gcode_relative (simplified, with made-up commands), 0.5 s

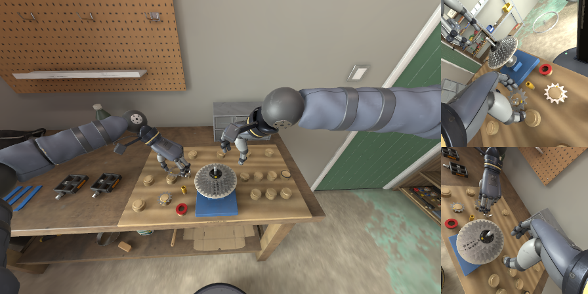R 467 -26 224, 1 0 -100, 80 60 1, 54, tips 15 12 124, 24 81 126, 6 81 125, -9 40 66, -22 39 59. L 499 191 99, 1 -2 -100, 23 97 -1, 59, tips 15 -9 124, 23 -83 125, 6 -84 125, -10 -41 63, -21 -40 57. Base. Camera 135 3 543, 75 3 -66, 3 -100 0

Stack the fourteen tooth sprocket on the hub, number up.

T1 G91 G1 X44.5 Y-93.6 Z1.6 A-0.1 B0.6 C3.0 S54.3
T2 G91 G1 X-30.3 Y-83.6 Z89.2 A-0.8 B-0.8 C31.1 S44.1
